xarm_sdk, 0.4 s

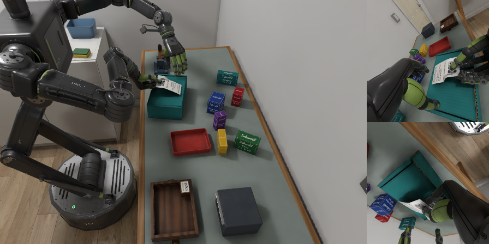R 467 7 113, 98 6 -21, -21 4 -98, 0, tips 15 40 124, 20 49 125, 4 52 125, -12 47 121, -27 49 110. L 534 59 146, 4 -18 -98, -35 92 -18, 76, tips 15 -2 125, 21 -93 126, 4 -94 125, -12 -95 122, -28 -95 107. Base. Camera 475 -893 789, 8 69 -72, 99 -11 1
right.set_servo_cartesian([466.9, 7.0, 113.4, -102.0, 3.0, -86.9])
right.set_gripper_position(0)
right.move_thumb(14.8, 39.7, 123.7)
right.move_index(20.4, 49.2, 125.3)
right.move_middle(3.9, 51.8, 124.8)
right.move_ring(-12.1, 47.0, 121.1)
right.move_little(-27.1, 49.2, 109.6)
left.set_servo_cartesian([534.1, 59.3, 145.7, -169.8, -1.5, -159.7])
left.set_gripper_position(671)
left.move_thumb(14.8, -2.4, 124.9)
left.move_index(20.7, -92.6, 126.3)
left.move_middle(4.1, -93.7, 125.2)
left.move_ring(-12.1, -94.6, 121.9)
left.move_little(-27.8, -95.3, 106.9)
base.move(0.0, 0.0, 0.0)

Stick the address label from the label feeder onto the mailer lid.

right.set_servo_cartesian([465.8, 7.1, 103.2, -105.7, 4.4, -87.2])
right.set_gripper_position(3)
right.move_thumb(17.6, 53.9, 118.6)
right.move_index(19.7, 38.9, 121.4)
right.move_middle(4.4, 48.7, 123.5)
right.move_ring(-12.1, 46.9, 121.1)
right.move_little(-27.1, 49.1, 109.6)
left.set_servo_cartesian([532.7, 19.5, 132.1, -175.8, -3.6, -162.7])
left.set_gripper_position(390)
left.move_thumb(14.9, -19.5, 124.2)
left.move_index(20.7, -78.3, 125.3)
left.move_middle(4.2, -73.6, 125.1)
left.move_ring(-12.1, -76.1, 121.9)
left.move_little(-27.2, -75.3, 108.7)
base.move(0.1, 0.0, 0.0)
